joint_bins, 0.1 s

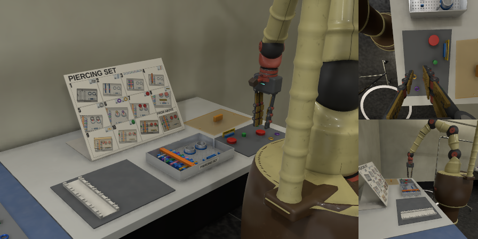R joints 31 13 42 93 1 31 49, 475 -265 76, 1 1 -100, 99 15 1, 28. Torso joints 298. Base. Camera -428 726 605, 77 -52 -37, -56 -83 2

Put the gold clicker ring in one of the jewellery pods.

132 131 128 126 128 128 124 54 128 128 128 128
